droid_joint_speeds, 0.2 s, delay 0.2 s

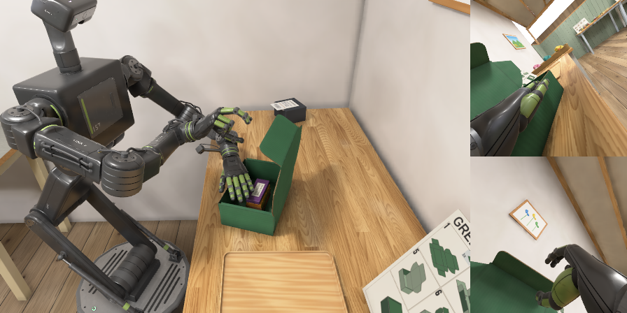R joints 80 10 -102 107 -31 -101 98, 544 49 1081, 95 1 -31, 31 -1 95, 57, tips 15 11 124, 24 83 126, 6 83 125, -10 40 66, -21 39 59. L joints 27 32 -40 96 73 -41 -36, 499 51 814, 22 -38 -90, -45 78 -43, 28, tips 55 -104 75, 27 -144 97, 4 -150 106, -18 -145 97, -40 -123 85. Torso joints 400. Base. Camera 827 -749 1543, -30 78 -55, 94 34 -5

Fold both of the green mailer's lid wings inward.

[-0.05, 0.49, 0.27, 0.42, 0.33, 0.28, 0.13, 0.40, 0.000, 0.000, 0.000, 0.000, 0.000, 0.000, 0.000, 0.000, 0.000, 0.000, 0.000, 0.000, 0.000, 0.000, 0.000, 0.07, 0.17, 0.16, 0.18, 0.17, -0.18, 0.26, 0.71, 0.000, 0.000, 0.000, 0.000, -0.006, -0.006, 0.000, 0.000, 0.000, 0.000, 0.000, 0.000, 0.000, 0.000, 0.000, 0.001, 0.000, 0.000, 0.00]
